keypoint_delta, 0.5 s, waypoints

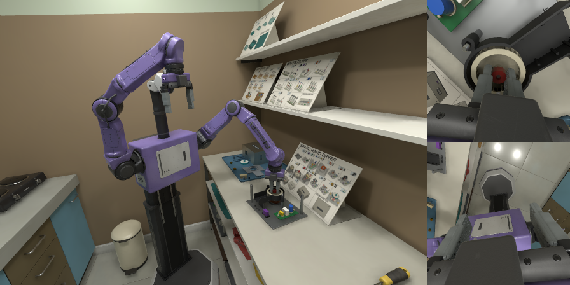R -135 84 743, 1 100 0, -71 0 -70, 94. L 288 596 938, 0 100 0, -89 0 46, 22. Base. Camera 682, -2 30 95, 100 8 0

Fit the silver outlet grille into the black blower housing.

R502500500 L501503500486501509512501493 B500500500
